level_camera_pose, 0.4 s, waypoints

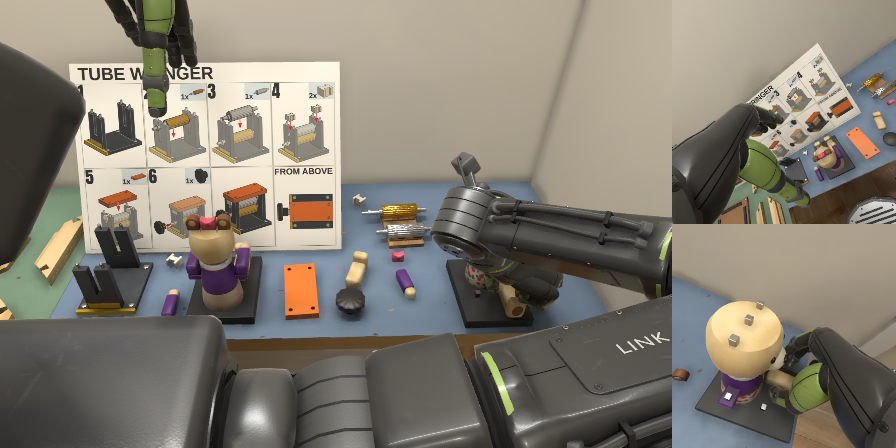R 249 502 490, 2 94 33, 100 -2 1, 30, tips 15 25 124, 24 69 125, 6 71 125, -9 41 64, -21 40 58. L -158 185 459, 0 100 0, 4 0 -100, 96, tips 15 12 123, 21 -106 124, 4 -106 125, -13 -107 122, -28 -104 102. Camera 546, 0 62 78, 100 0 0
R562625373502594533600498501030t500500500i500500500m500500500r500500500l500500500 L461546365500600500504500400096t500500500i500500500m500500500r500500500l500500500

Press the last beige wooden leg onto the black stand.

R562624372502594533600498501032t500499500i500501500m500501500r500500502l500499501
